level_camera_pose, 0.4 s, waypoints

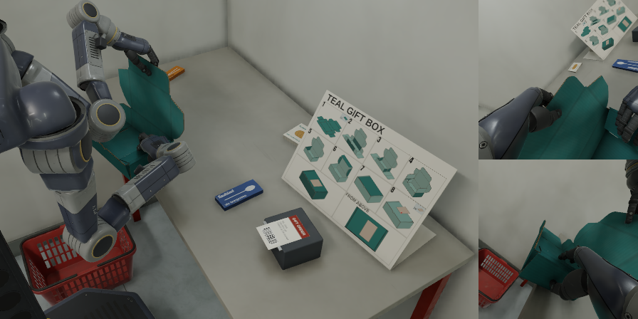R -277 931 1052, -22 92 33, -54 -40 74, 62, tips 18 36 124, 21 105 124, 4 121 118, -14 114 119, -28 105 102. L -287 713 1207, 10 99 4, -95 11 -29, 0, tips 18 -62 119, 21 -76 126, 4 -66 127, -12 -67 121, -27 -87 110. Base. Camera 1774, 0 66 75, 100 0 0
R431733513478592533446460574062t500500500i500500500m500500500r500500500l500500500 L428678552510599504405511471000t500500500i500500500m500500500r500500500l500500500 B500500500

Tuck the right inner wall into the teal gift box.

R431733513478592533446460574052m500479505r499481506l496483508 L428679552509600504405510471000t497480486i501507499m501528484l500498500
